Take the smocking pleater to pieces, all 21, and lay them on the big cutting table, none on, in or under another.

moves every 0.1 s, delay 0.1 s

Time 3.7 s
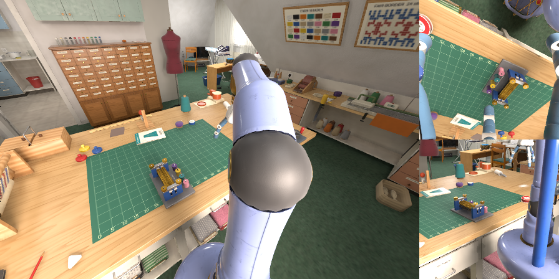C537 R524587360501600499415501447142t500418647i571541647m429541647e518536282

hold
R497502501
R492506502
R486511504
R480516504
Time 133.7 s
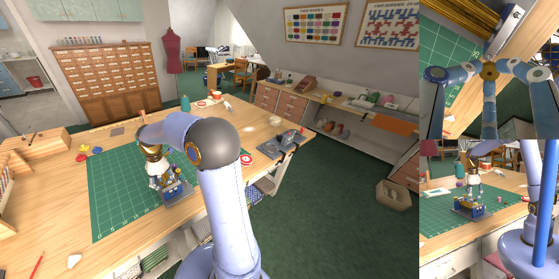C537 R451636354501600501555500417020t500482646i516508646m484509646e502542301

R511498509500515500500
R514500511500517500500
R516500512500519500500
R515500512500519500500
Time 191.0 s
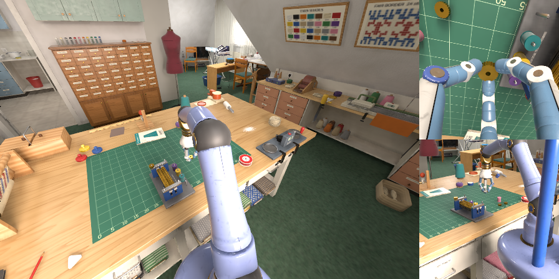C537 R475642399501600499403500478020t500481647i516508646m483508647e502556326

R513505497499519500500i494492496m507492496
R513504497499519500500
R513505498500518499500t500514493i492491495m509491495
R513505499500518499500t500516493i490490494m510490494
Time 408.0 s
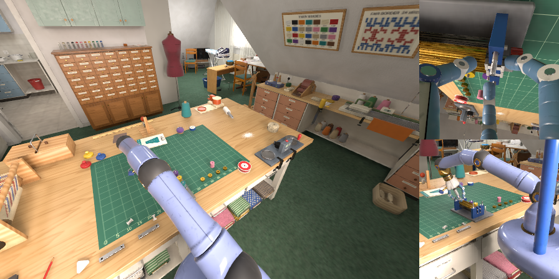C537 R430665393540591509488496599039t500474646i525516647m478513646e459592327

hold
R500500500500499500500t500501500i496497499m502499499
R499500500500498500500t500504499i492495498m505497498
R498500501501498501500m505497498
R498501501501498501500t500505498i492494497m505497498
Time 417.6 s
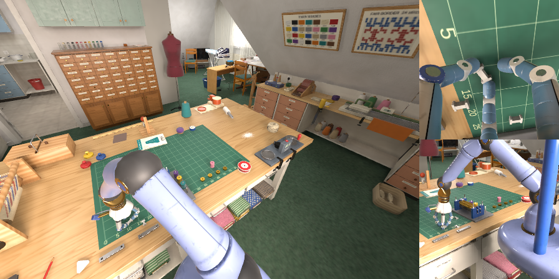C537 R403684339489599506502495600027t500478646i518510646m480512646e462565306

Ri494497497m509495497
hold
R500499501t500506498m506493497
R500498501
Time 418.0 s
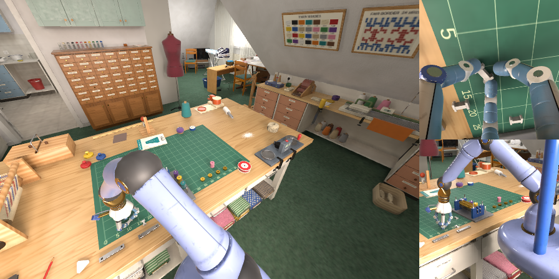C537 R403684339489599505502495600020t500479646i512507644m484513646e462565306

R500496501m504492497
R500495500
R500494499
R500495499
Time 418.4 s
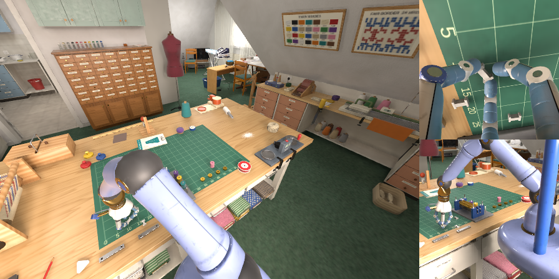C537 R403682339488599506502494600020t500479646i512507644m484512646e463564306

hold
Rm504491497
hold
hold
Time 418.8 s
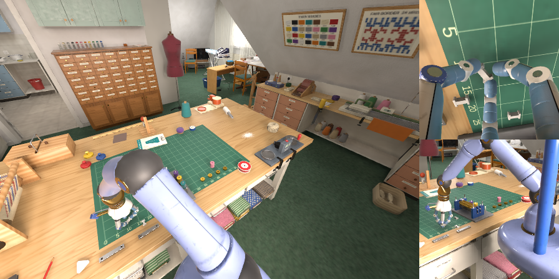C537 R403681339488599506502494600020t500479646i512507644m483512646e463564305

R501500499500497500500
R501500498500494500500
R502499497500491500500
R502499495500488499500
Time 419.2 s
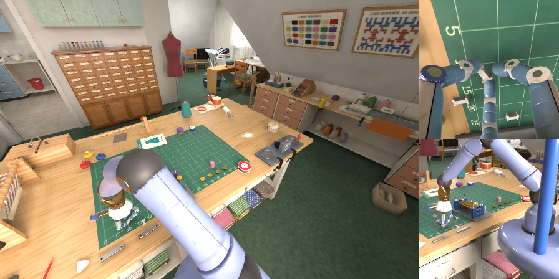C537 R403681338488599505494494600021t500479646i512507644m483511646e464564306

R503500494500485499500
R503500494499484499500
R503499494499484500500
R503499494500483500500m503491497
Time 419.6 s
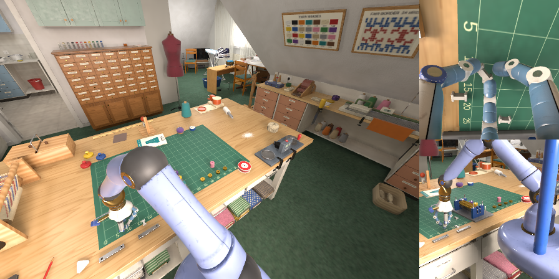C537 R404681335488599502471495596021t500479646i512507644m483511646e466563308

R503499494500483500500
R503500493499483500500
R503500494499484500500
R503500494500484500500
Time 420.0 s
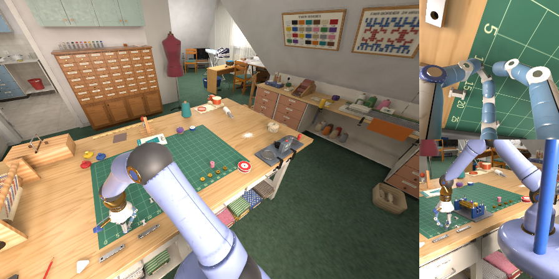C537 R405681332488599498448495585021t500479646i512507644m481510646e468562310

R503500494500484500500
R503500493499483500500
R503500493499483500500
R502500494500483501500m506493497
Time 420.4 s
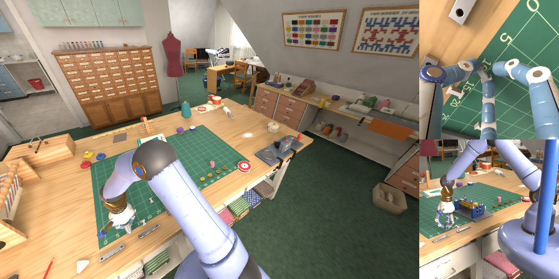C537 R406681329489599495429495570021t500479646i512507644m481510646e470562312

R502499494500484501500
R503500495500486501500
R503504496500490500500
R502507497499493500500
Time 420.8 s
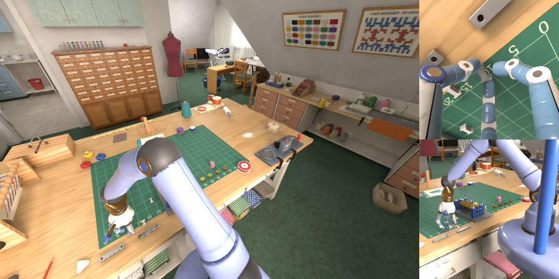C537 R407682326489599493416494554021t500479646i512507644m481510646e471562314

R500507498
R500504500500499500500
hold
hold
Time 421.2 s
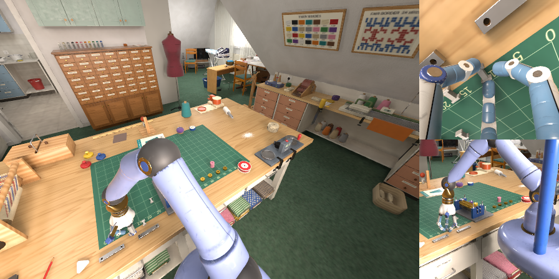C537 R407684326489599492414495551021t500479646i512507644m481510646e471564315

Rt500505498m505495498
Rt500502499m502498499
Rt500499500i501500500m499500500
Rt500498500i501501500m499500500
Rt500498500i502501500m498500500
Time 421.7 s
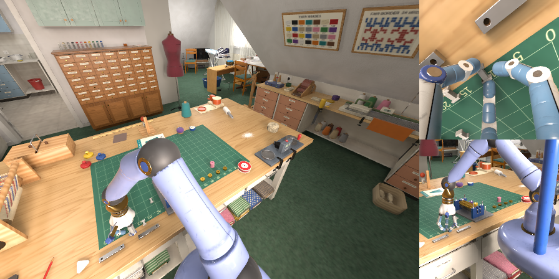C537 R407684326489599492414495551024t500477647i513507644m480512647e471564315

R500501500t500498500i503502500m497501500
Rt500495500i507504501m495502500
Rt500494500i508505502m494503500
Rt500493500i508504502m494503500
Ri506503502m495503500
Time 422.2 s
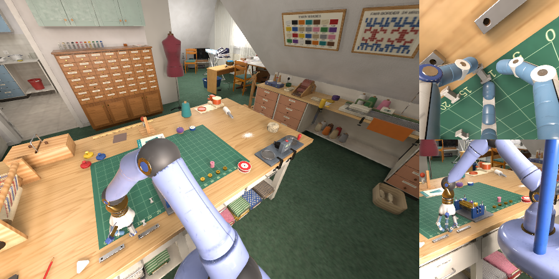C537 R407684326489599492414495551034t500474646i519511645m477513646e471564315

Rt500496501m496503501
Rt500499501m499501501
Rt500501500i497499500m503499500
Rt500505499i493496498m507496498
Rt500506498i492496497m509495497
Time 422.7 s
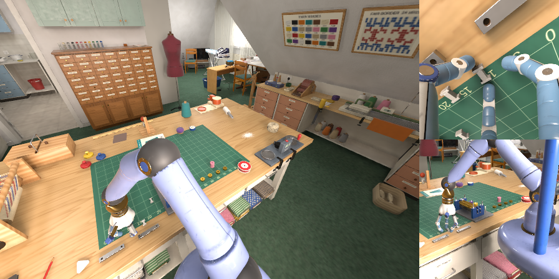C537 R407684326489599493414495551039t500471646i522513646m475515646e471564315

R500499500
R500494500t500501500i500500499m502499500
R501487501t500497501i506503502m496502502
R501479503t500494502i510505503m492504503
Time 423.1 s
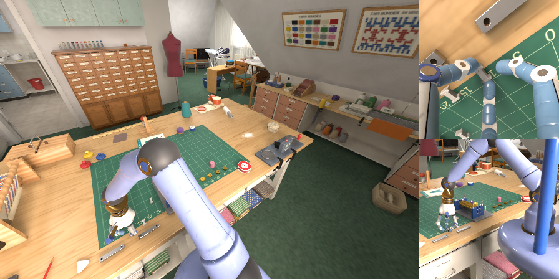C537 R407683326489599492414495551026t500476645i516509643m482511644e471563315

R501473506
R505470514498502501500
R509470523496503502500m498501500
R512471529495503502500i501501500
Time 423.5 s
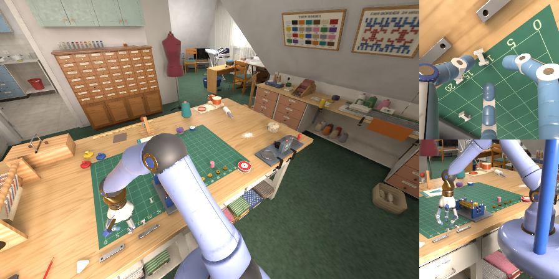C537 R409670330488599491415494553042t500470647i525514646m475515647e480557315

R512474530495503502500
R511476532495503502500
R511478535494504503500
R512482536494504503500
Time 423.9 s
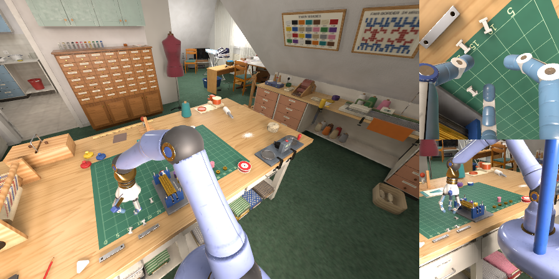C537 R414659343484597485418495557044t500470647i526515646m474515646e488557320

R512486536494504502500
R512490538493504502500e512515523
R513493541493504502500e511518525
R515497541493504502500e510520524
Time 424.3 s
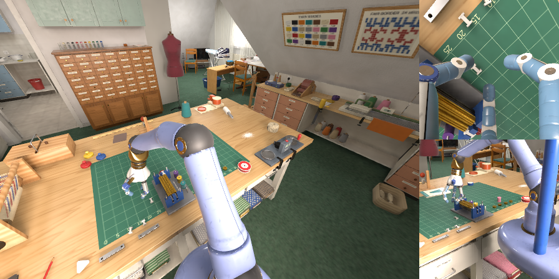C537 R419653359479595476422498562044t500470647i526515646m474515646e493562329

R515499538494504502500
R515500539494505503500
R515500541493505503500
R514500542493504502500
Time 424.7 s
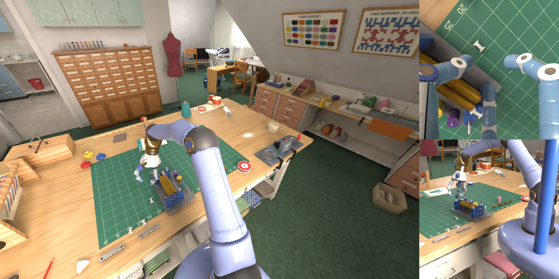C537 R425653376474591469426502567044t500470647i526515646m474515646e495573339

R513501540493504502500
R511507534494503501500
R508514528496503501500
R503519517
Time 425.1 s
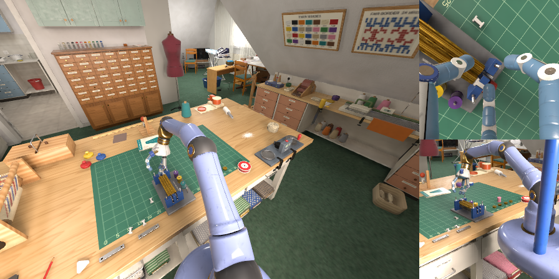C537 R430654392470587461429507570044t500470647i526515646m474515646e493591348

R500520508
R499515503500500500500
R498509502
R499504501
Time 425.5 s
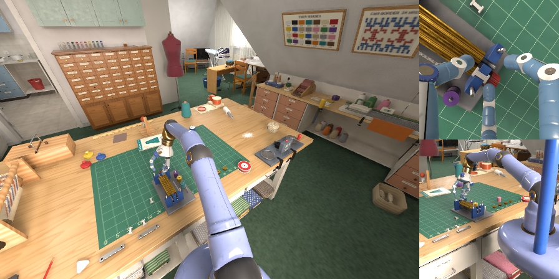C537 R431661396469586460430508571044t500470647i526515646m474515646e491597349

hold
hold
R500501500
R500504500
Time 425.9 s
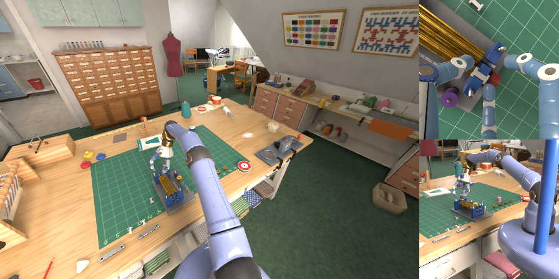C537 R430662396469587460430508571044t500470647i526515646m474515646e491597349

R501506500
R501507500
R501506500
R501504500
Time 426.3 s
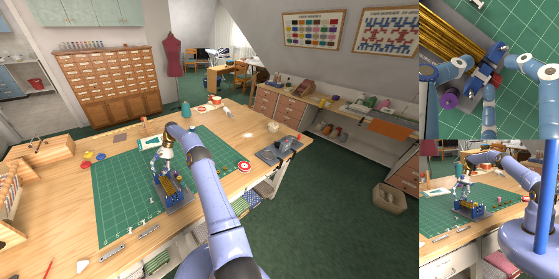C537 R431665396469587460430508571044t500470647i526515646m474515646e491598350

hold
hold
hold
R499500499t500504500i496498500m504498500
R499500498t500502500i499499500m502499500
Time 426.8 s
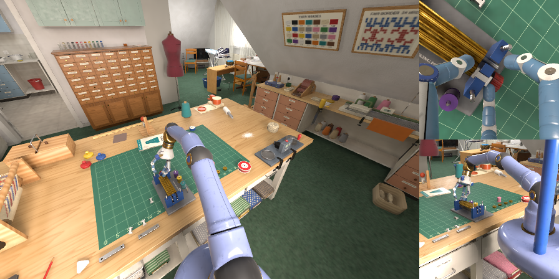C537 R431665396469587461430508571043t500471647i526515646m474515647e491598350

Rt500502500
Rt500502499i499499499m502499499
Rm502498499
Ri499500500
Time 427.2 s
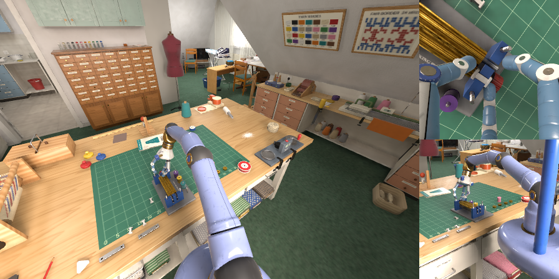C537 R431665395469587461430508571038t500474646i524513646m476515646e492598350

hold
hold
R501499499502496501500
R501499499503493501500
R502498499504491502500
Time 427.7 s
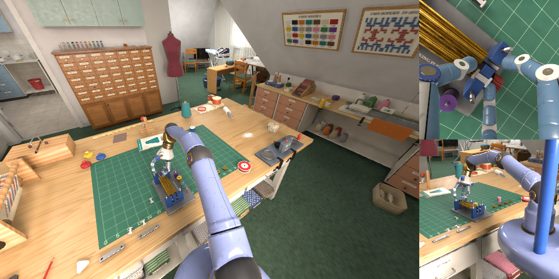C537 R431665395471587461426505567038t500474646i524514646m476515646e491597349

R502498499505489502500
R503498499505488502500
R502499498505488502500
R502499498505488502500
